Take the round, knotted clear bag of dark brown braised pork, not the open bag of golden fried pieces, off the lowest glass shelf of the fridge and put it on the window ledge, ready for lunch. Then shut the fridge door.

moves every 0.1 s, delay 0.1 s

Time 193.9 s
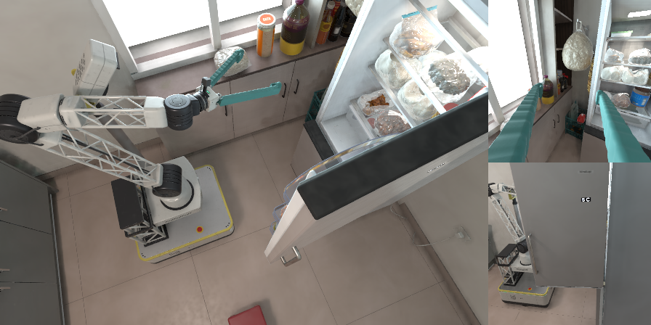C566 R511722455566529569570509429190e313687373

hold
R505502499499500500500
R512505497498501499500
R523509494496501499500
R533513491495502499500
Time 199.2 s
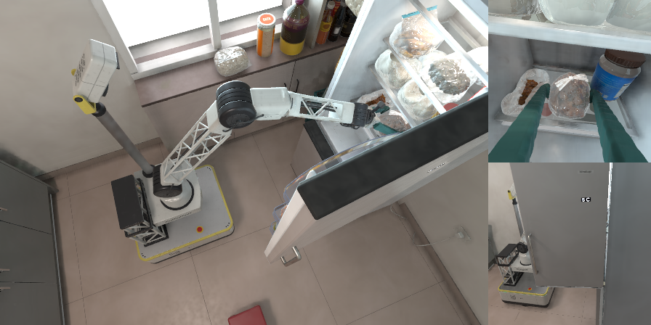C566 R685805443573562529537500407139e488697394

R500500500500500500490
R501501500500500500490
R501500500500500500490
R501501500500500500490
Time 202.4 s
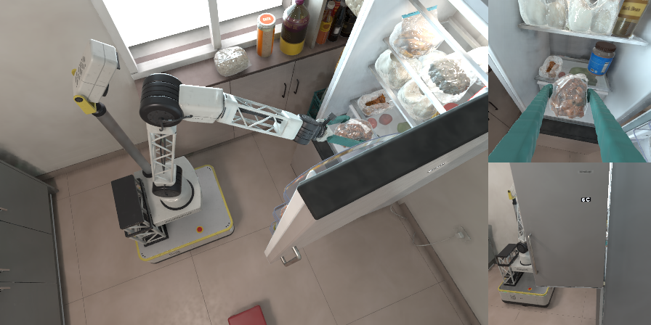C566 R625790422572561533542500409121e432673381

R465500515500493501500
R454500520500491501500
R447501525500489501500
R444502528500488501500
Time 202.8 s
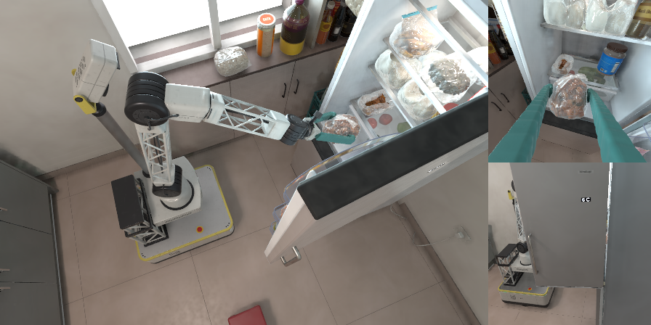C566 R608791429569561540551499414121e422671380

R443503530500487502500
R443503531501487502500
R443503531501486502500
R443504532500486501500
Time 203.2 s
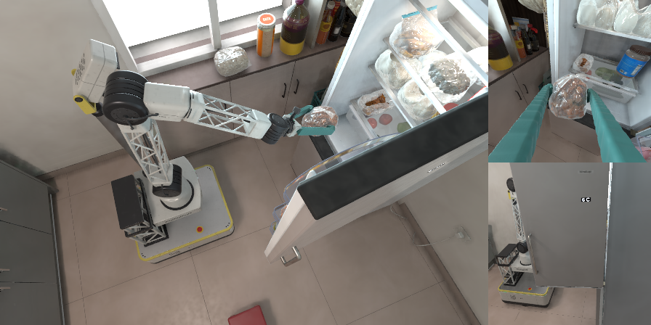C566 R584793442561561550564499423121e407669380

R443504532500486502500
R443504532501486502500
R443504532501485502500
R443504533501485502500
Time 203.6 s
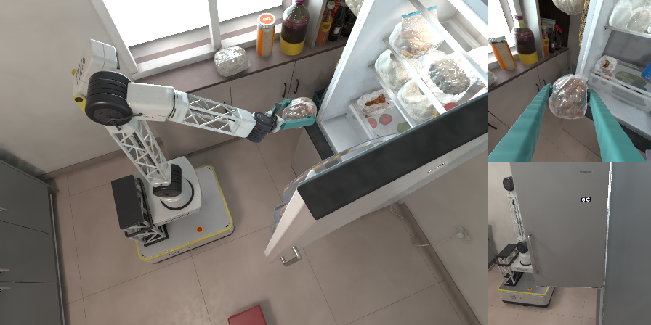C566 R560795455551561560577499436121e395669379

R443504532500485502500
R443505531500486501500
R443504531501486501500
R443504531501485502500
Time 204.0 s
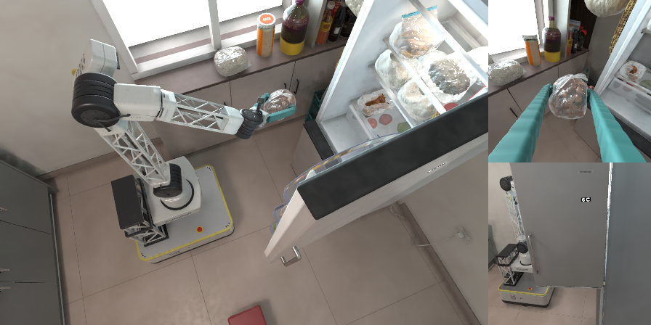C566 R536797469540562568587498451121e385669377

R443505531501485502500
R442504531501485502500
R442504530501485502500
R442505530501485502500
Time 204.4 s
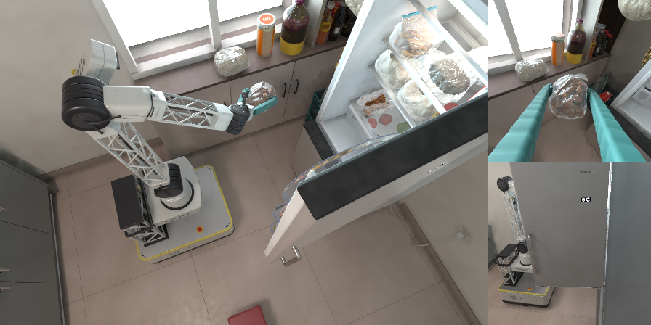C566 R512799482526562574595499468121e378669375

R442505530501485501500
R442505530501485501500
R442505529501485502500
R442506529501485502500
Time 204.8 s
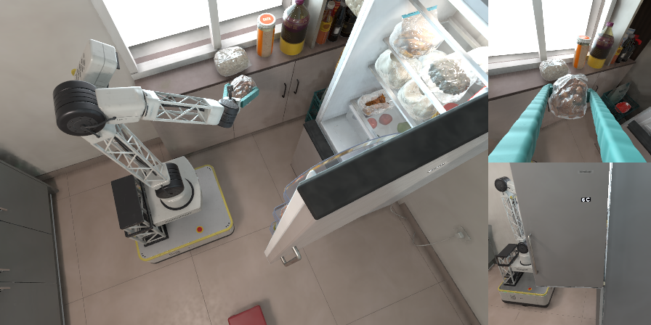C566 R487802494512562577599498486121e373670371

R442506529501485502500
R442505530501485502500
R442505530501485502500
R443506530502485502500
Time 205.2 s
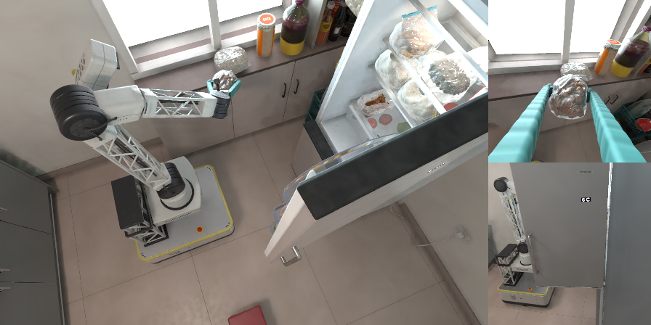C566 R463805507497563578600499505121e373670367

R443507530502485502500
R445508531502485502500
R447508532501486502500
R449509534501486502500
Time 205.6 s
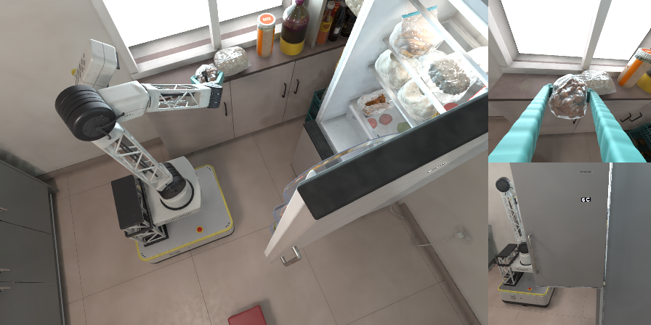C566 R439808520482563576597499524121e379669367

R450510535501487502500
R453512535502488502500
R455513535502488502500
R460516533502489502500
